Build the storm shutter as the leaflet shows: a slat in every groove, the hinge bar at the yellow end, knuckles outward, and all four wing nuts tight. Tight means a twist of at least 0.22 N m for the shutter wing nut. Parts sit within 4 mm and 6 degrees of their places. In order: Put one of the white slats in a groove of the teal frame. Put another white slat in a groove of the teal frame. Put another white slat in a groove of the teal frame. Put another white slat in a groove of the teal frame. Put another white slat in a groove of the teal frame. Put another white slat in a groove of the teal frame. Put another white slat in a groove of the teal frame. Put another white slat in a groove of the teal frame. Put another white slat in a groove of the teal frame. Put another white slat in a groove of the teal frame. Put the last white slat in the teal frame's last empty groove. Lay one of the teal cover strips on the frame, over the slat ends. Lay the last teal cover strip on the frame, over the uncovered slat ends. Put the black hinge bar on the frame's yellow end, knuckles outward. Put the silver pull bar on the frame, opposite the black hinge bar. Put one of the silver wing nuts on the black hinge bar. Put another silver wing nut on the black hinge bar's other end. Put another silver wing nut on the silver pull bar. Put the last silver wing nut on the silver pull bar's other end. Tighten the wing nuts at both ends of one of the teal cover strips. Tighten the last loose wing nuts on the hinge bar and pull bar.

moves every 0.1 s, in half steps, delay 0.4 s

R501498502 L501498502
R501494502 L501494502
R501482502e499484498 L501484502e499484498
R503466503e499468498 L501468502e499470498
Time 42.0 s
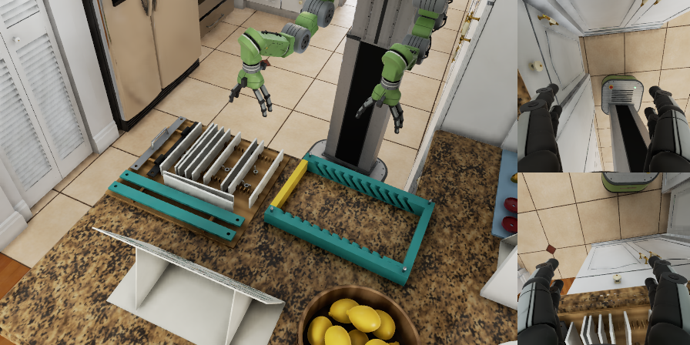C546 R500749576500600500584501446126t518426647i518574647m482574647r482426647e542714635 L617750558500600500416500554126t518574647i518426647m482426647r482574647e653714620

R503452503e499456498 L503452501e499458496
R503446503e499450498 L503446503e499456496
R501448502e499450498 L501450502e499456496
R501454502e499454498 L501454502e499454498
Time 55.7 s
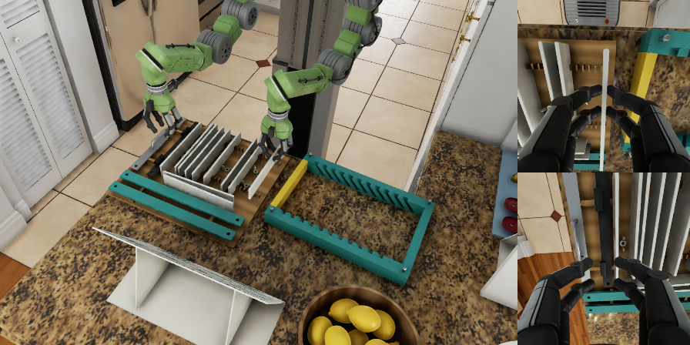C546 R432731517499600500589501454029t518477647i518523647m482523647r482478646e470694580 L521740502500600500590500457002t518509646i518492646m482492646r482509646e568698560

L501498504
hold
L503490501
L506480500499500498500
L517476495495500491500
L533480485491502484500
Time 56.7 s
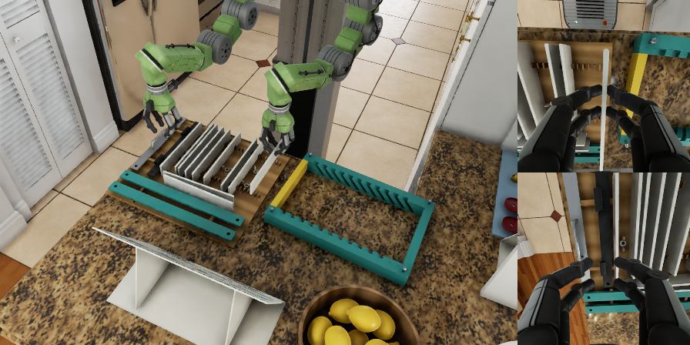C546 R432731517499600500589501454029t518477647i518523647m482523647r482478646e470694580 L523735501502600499590497457002t518509646i518492646m482492646r482509646e568693560

L599504461468506451500
L590502465471506455500
L575508470476504464500e516516518
L561520473481504472500
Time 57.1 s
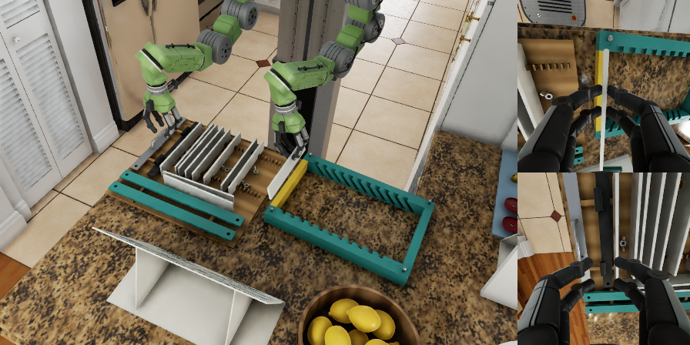C546 R432731517500600500589501454029t518477647i518523647m482523647r482478646e470694580 L538734494526595484585470457002t518509646i518492646m482492646r482509646e569692562

L543532478488502483500
L531540486493500492500
L520538491
L511528494497502499500
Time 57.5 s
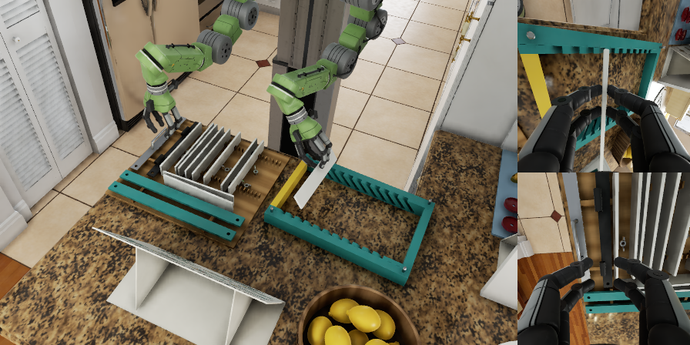C546 R432731517500600500589501454029t518477647i518523647m482523647r482478646e469694580 L559735484554576464567435464002t518510646i518492646m482492646r482509646e574696567

L506516498
L503506501
hold
hold
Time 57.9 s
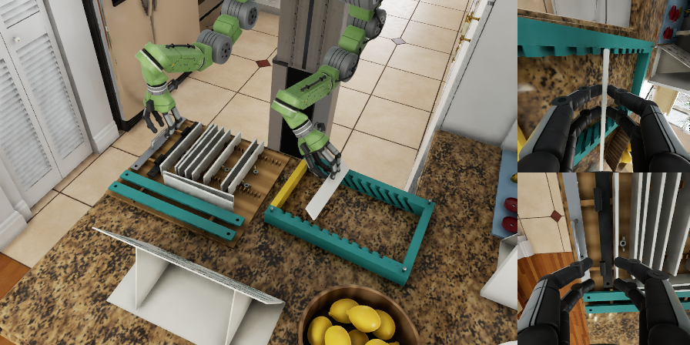C546 R432731517499600500589501454029t518477647i518523647m482523647r482478646e469694580 L565742481558571461563430466002t518510646i518492646m482492646r482509646e575700568

L501502504
L504504505499500503500
L507508502
L510510499
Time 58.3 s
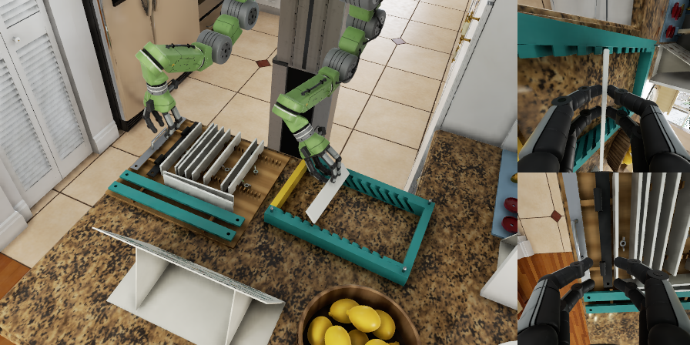C546 R432731517499600500589501454029t518477647i518523647m482523647r482478646e470694580 L565744481558571460562430466002t518510646i518492646m482492646r482509646e575701568

L513510500
L513510500
L512510498501498497500
L511508494501496497500
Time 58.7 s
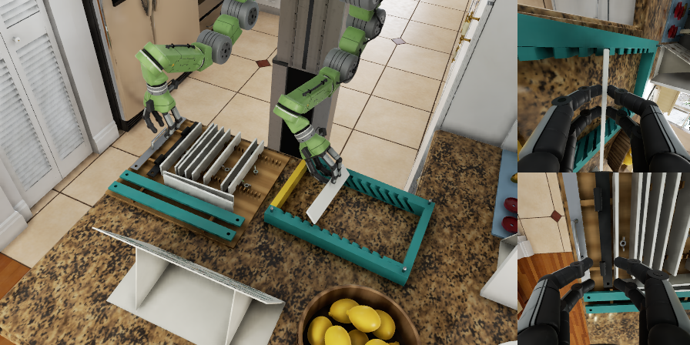C546 R432731517499600500589501454029t518477647i518523647m482523647r482478646e469694580 L566746481557571460563430466002t518510646i518492646m482492646r482509646e576701569

L514514491504496499500
L518520490504496499500
L520522490504496499500
L520520490504496499500
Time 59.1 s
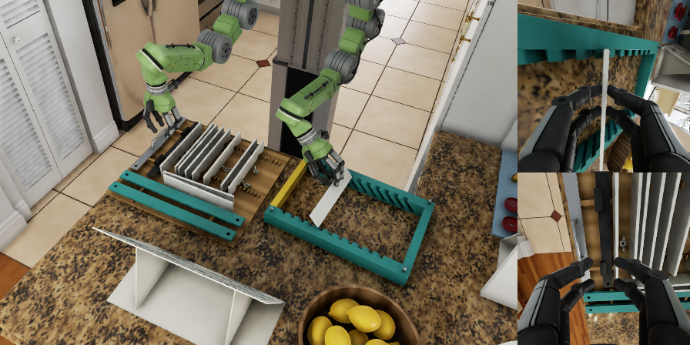C546 R432731517499600500589501453029t518477647i518523647m482523647r482478646e469694580 L568748480559571461563430466002t518510646i518492646m482492646r482509646e576702569

L516518491
L512514492t500490495i500514493m500514493r500485493
L509508495t500496498i500505498m500505498r500495498
Lt500501500i500499500m500499500r500501500
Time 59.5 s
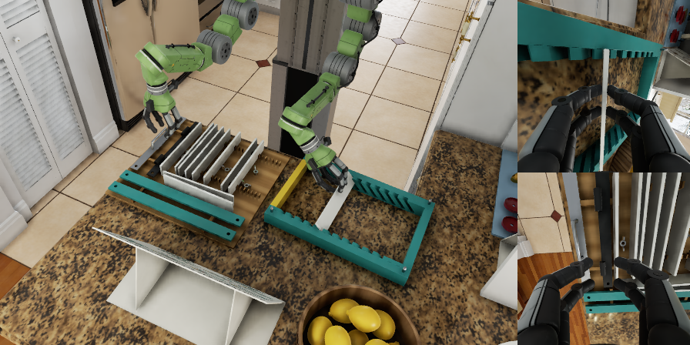C546 R432731517499600500589501454029t518477647i518523647m482523647r482478646e470694580 L572753477561571465563430466002t518510646i518492646m482492646r482509646e575703565

L501498502t500501500i500499500m500499500r500501500
Lt500502500i500499500m500499500r500502500
Lt500502500i500499500m500499500
hold
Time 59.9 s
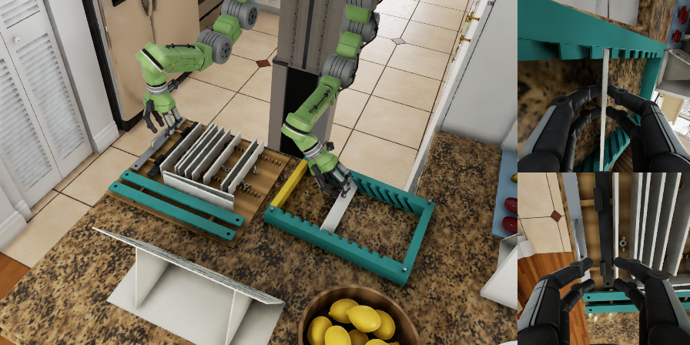C546 R432731517499600500589501454029t518477647i518523647m482523647r482478646e470694580 L574755476561572466563430466003t518510646i518491646m482491646r482510647e575704564

hold
Li500498500m500498500r500501500
hold
Li500498500r500501500
hold
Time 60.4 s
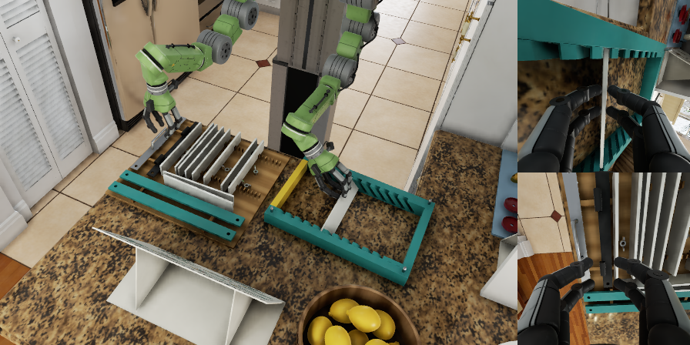C546 R432731517499600500589501454029t518477647i518523647m482523647r482478646e470694580 L574755476561572466563430466008t518513646i518489647m482489647r482512647e575704564

hold
L494490506
L485480511
L474468519
L467460523
L467446523
L469436522t500503500i500497500m500497500r500503500
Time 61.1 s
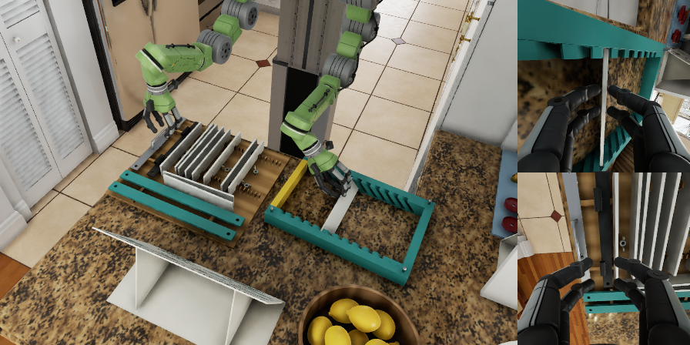C546 R432731517499600500589501454029t518477647i518523647m482523647r482478646e470694580 L572753477561571465563430466010t518513646i518487647m482487647r482513647e574703565

L462446525504498505500
L446462529507498510500
L426478538509496516500
L411488545514496523500e475472487
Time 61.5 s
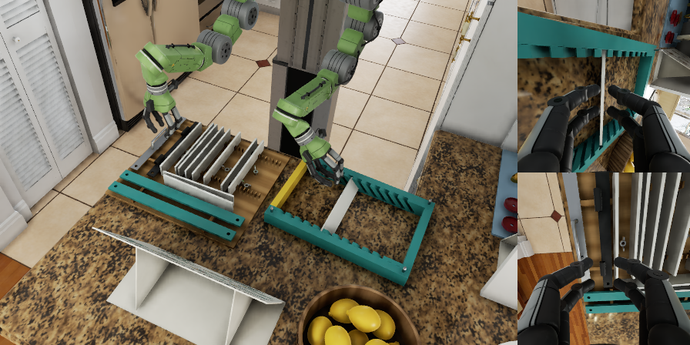C546 R432731517499600500589501454029t518477647i518523647m482523647r482478646e470694580 L566744481561571465563430466011t518513646i518487647m482487647r482513647e574701565

L400494550515498527500e472472486
L395496554515498527500
L392496557515496527500
L390496556515496529500
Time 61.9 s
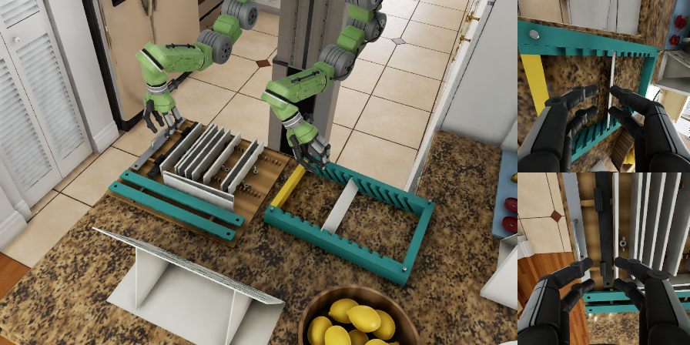C546 R432731517499600500589501454029t518477647i518523647m482523647r482478646e470694580 L552737488554578470570438464016t518516646i518484647m482484647r482516647e571696564

L392500555516498531500
L395502554516498531500e467494489
L397500558515498529500e468496493
L400498561515498529500e468504493
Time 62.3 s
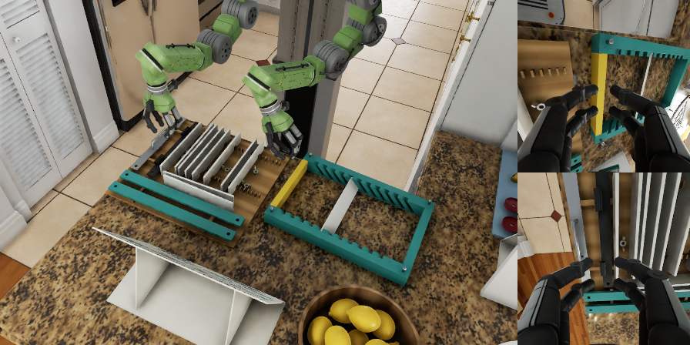C546 R432731517499600500589501454029t518477647i518523647m482523647r482478646e470694580 L529736499539590479580456460016t518516646i518484647m482484647r482516647e565691562

L405496553515498527500
L415494542512498526500
L429502533509498522500
L446514529508498518500
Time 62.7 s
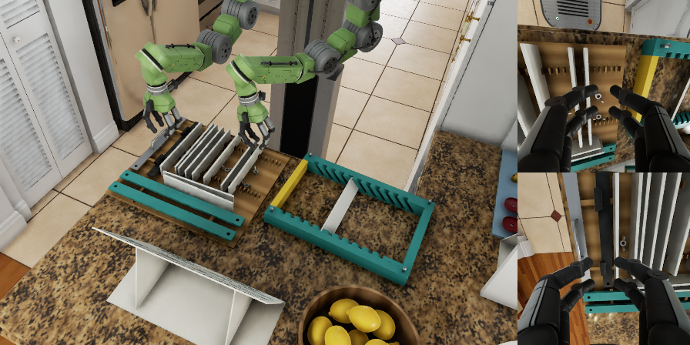C546 R432731517499600500589501453029t518477647i518523647m482523647r482478646e470694580 L506737511520597489588478458016t518516646i518484647m482484647r482516647e557690560

L469528520506498513500
L485536511
L495534504501500504500
L501524502
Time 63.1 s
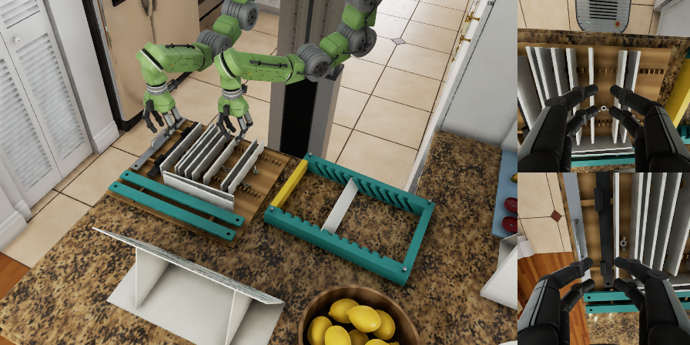C546 R432731517499600500589501453029t518477647i518523647m482523647r482478646e470694580 L486738521503600498591496458016t518516646i518484647m482484647r482516647e550694559

L504514501
hold
hold
hold
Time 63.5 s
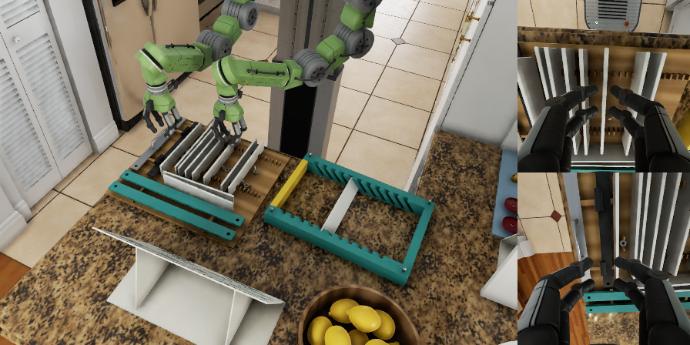C546 R432731517499600500589501454029t518477647i518523647m482523647r482478646e470694580 L484744522500600500591499458016t518516646i518484647m482484647r482516647e550698559

L503508503
L506518505501502502500
L508520504
L507520502
L503516501
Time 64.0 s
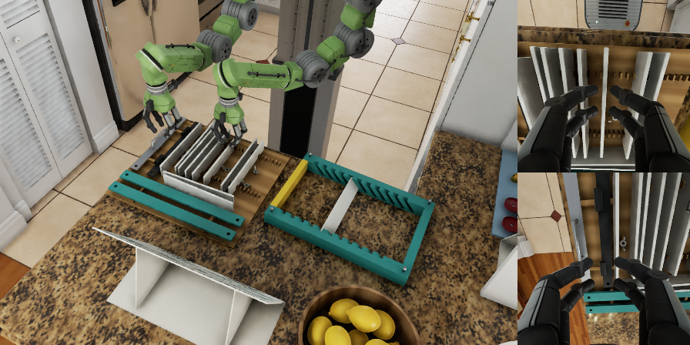C546 R432731517500600500589501454029t518477647i518523647m482523647r482478646e469694580 L484746522500600500591500458016t518516646i518484647m482484647r482516647e550699559

L501514502
hold
L503502501
hold
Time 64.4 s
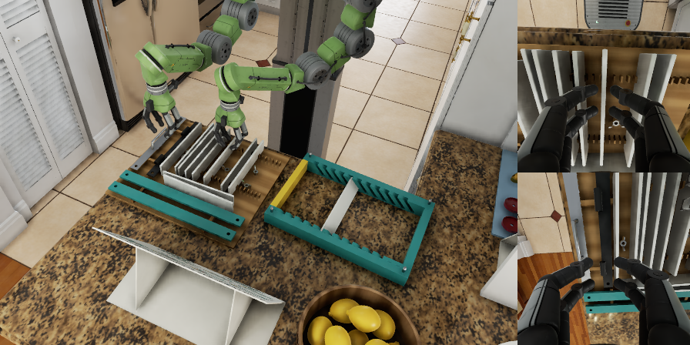C546 R432731517500600500589501454029t518477647i518523647m482523647r482478646e469694580 L485750523499600500590501457016t518516646i518484647m482484647r482516647e552702560

Lt500496500i500506500m500506500r500495500
hold
Lt500496500i500506500m500506500r500494500
Lt500496501i500506500m500506500r500494500
Lt500496501i500506500m500506500r500494500
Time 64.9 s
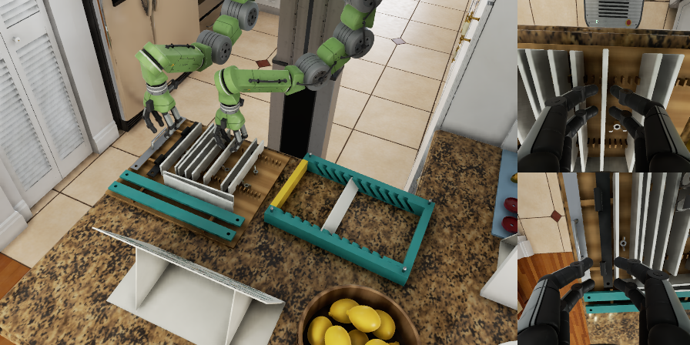C546 R432731517500600500589500454029t518477647i518523647m482523647r482478646e469694580 L485752523499600500590501457016t518516646i518484647m482484647r482516647e552702560

Lt500499500i500502499m500503499r500497499
Lt500495497i500510495m500510495r500490495
Lt500489494i500517491m500517491r500483491
Lt500486493i500520489m500521489r500479489
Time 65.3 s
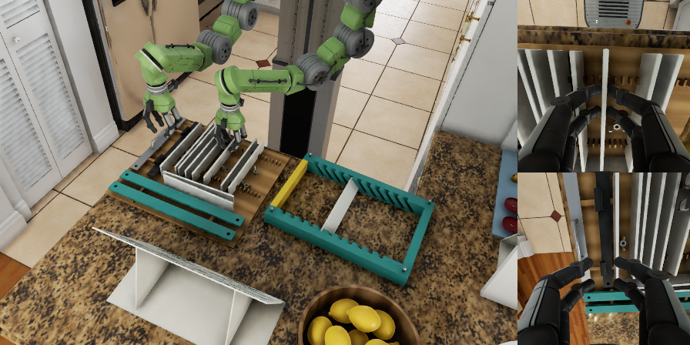C546 R432731517500600500589501454029t518477647i518523647m482523647r482478646e469694580 L485752523499600500590501457005t518511647i518490647m482490647r482511647e552702560

hold
L503494501
L503484501
L504472501
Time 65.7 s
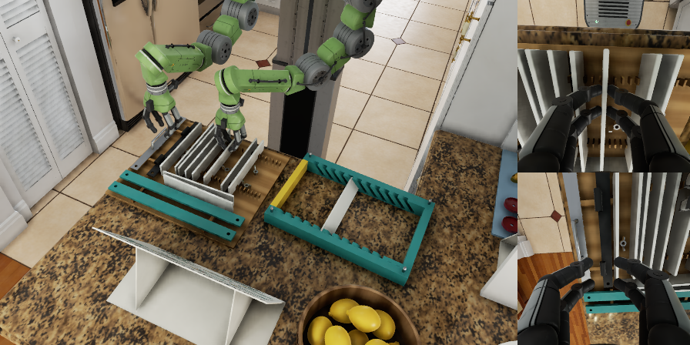C546 R432731517500600500589501454029t518477647i518523647m482523647r482478646e469694580 L485752523499600500590501457002t518510646i518492647m482492647r482509647e552703560

L504462501
L503456501
L503454503
L504460505
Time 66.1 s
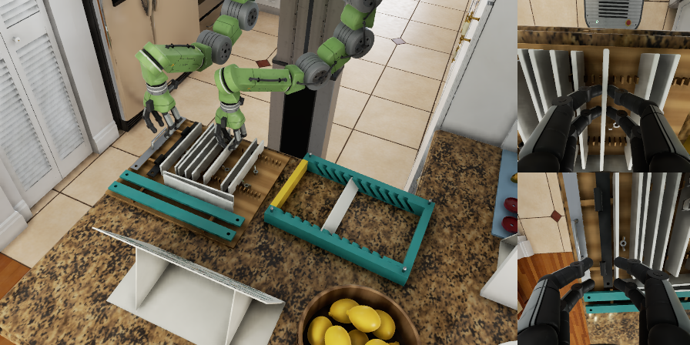C546 R432731517500600500589501454029t518477647i518523647m482523647r482478646e469694580 L485750523499600500590501457002t518510646i518492646m482492647r482509647e552702560

L503472503
L501482502
hold
hold
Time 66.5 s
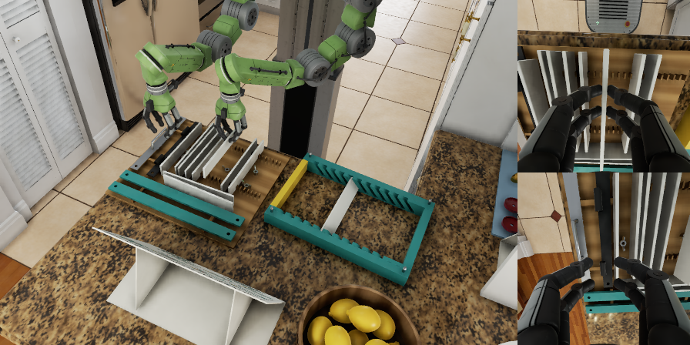C546 R432731517500600500589500454029t518477647i518523647m482523647r482478646e469694580 L485741523499600500590501457002t518510646i518492646m482492647r482509647e551698560

hold
L504486501
L510474499499500498500
L522474491496502493500
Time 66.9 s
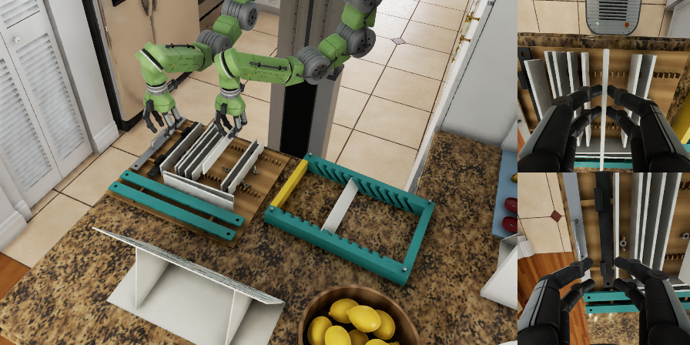C546 R432731517500600500589501454029t518477647i518523647m482523647r482478646e469694580 L485738523499600500590501457002t518510646i518492646m482492647r482509647e550696560

L538482482494502489500
L562492470491502484500e522470504
L582498460487502479500e529470506
L594500454483504474500e532478507
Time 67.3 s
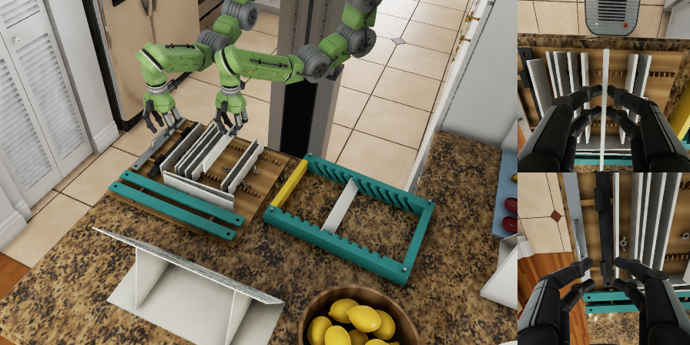C546 R432731517500600500589500454029t518477647i518523647m482523647r482478646e469694580 L486735523500600499590500457002t518510646i518492646m482492647r482509647e550695560

L601502449482504470500
L601498449482504470500i500518491
L600498450482504470500
L596498453480504469500
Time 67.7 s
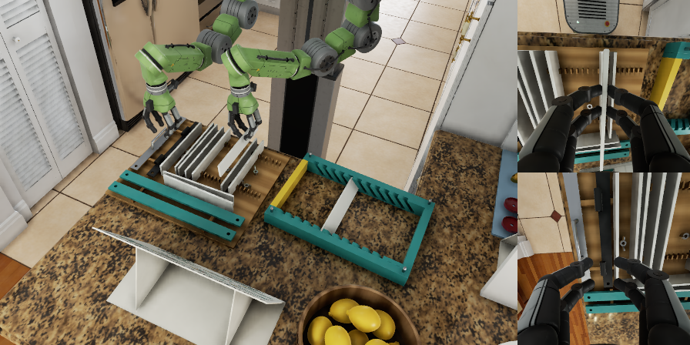C546 R432731517500600500589500454029t518477647i518523647m482523647r482478646e470694580 L503734514516598490588482456002t518510646i518492646m482492647r482509647e557688561

L597500455480504469500e524518509
Re499500496 L599502454480502471500e526532511
L599504454483502472500
R503498501 L589504457483504474500
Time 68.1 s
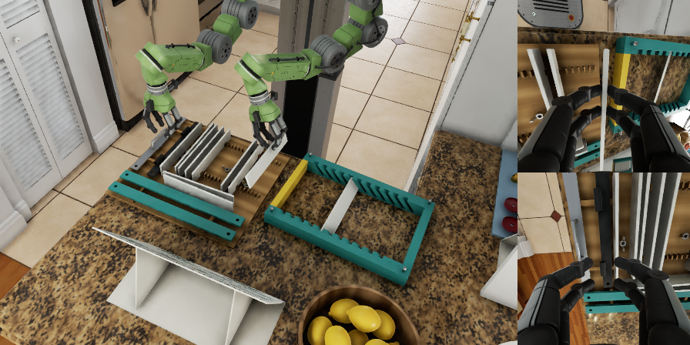C546 R432731517500600500589500454029t518477647i518523647m482523647r482478646e470694580 L522733503533592479581461457002t518510646i518492646m482492647r482509647e562687563

L578506463485504478500
L562514470489502485500
L547526477493500490500
L535536485494500494500
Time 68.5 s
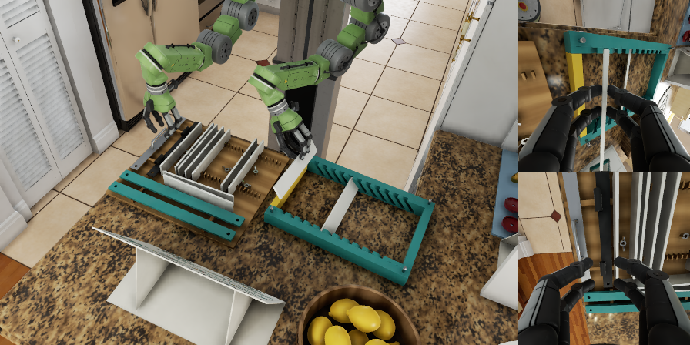C546 R432731517500600500589500454029t518477647i518523647m482523647r482478646e469694580 L543733493550580467570440462002t518510646i518492646m482492647r482509647e568692565

L524538490
L515530495
L508520500
L505510503
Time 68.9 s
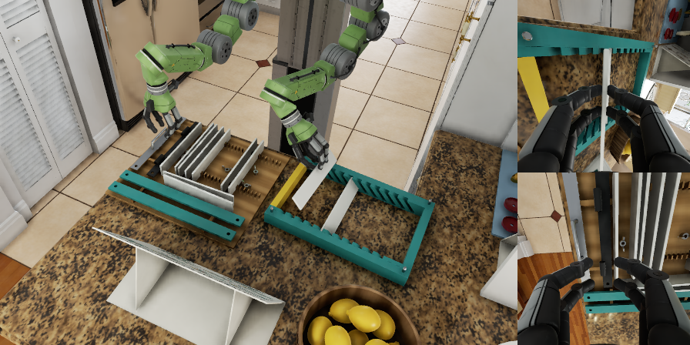C546 R432731517499600500589501454029t518477647i518523647m482523647r482478646e470694580 L556737486557572461563431465002t518510646i518492646m482492647r482509647e572697567

hold
hold
L500504500
L499506496
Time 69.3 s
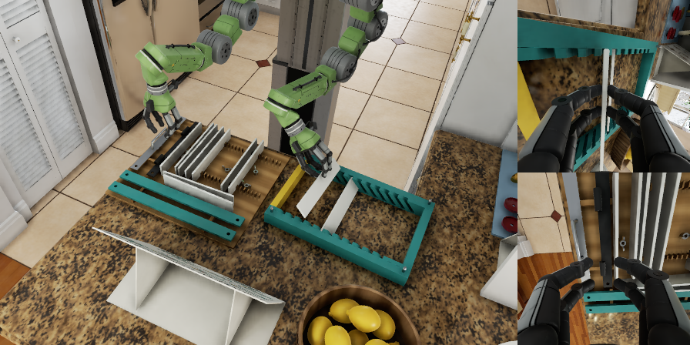C546 R432731517499600500589501454029t518477647i518523647m482523647r482478646e470694580 L559743485558571460563430466002t518510646i518492646m482492647r482509647e574700568

L499504498
L502502499
L506506498
L510508497
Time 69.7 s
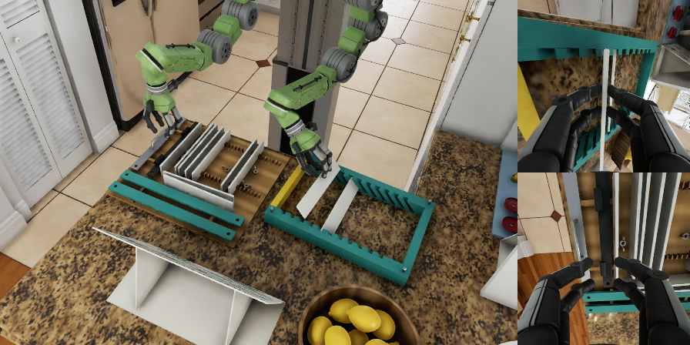C546 R432731517499600500589501454029t518477647i518523647m482523647r482478646e470694580 L559744485558571460563430466002t518510646i518492646m482492647r482509647e574700568

L510510499
L513510500
L512510498
L513510494501496497500
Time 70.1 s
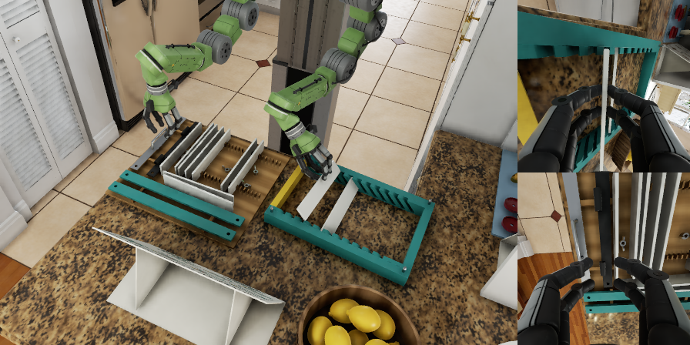C546 R432731517499600500589501454029t518477647i518523647m482523647r482478646e470694580 L559746484558571460563430466002t518510646i518492646m482492647r482509647e574701568

L514514491503494497500
L518520492504496499500
L522522489504496499500
L521522487504496499500
